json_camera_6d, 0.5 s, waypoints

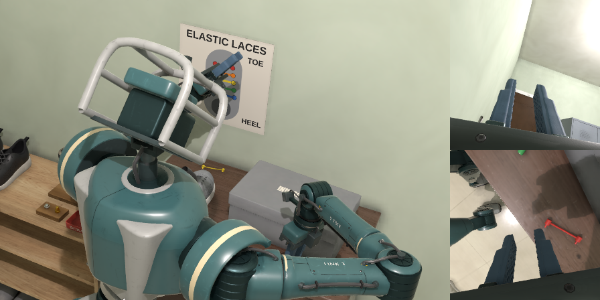R 170 268 1506, -19 79 59, 73 -29 62, 24. L 26 -238 1559, 69 -48 -53, -41 35 -84, 23. Base. Camera 1113, 7 -84 -54
{"right": {"position": [0.170, 0.268, 1.506], "rotation": [-0.659, -0.546, 0.518, 0.727, -0.286, 0.624], "gripper": 0.024}, "left": {"position": [0.026, -0.238, 1.559], "rotation": [-0.596, -0.802, -0.046, -0.405, 0.349, -0.845], "gripper": 0.023}, "base": [0.000, 0.000, 0.000]}

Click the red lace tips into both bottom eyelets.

{"right": {"position": [0.181, 0.274, 1.518], "rotation": [-0.355, -0.644, 0.678, 0.926, -0.141, 0.351], "gripper": 0.024}, "left": {"position": [0.064, -0.068, 1.537], "rotation": [-0.320, -0.897, -0.305, -0.803, 0.427, -0.415], "gripper": 0.023}, "base": [0.000, 0.000, 0.000]}
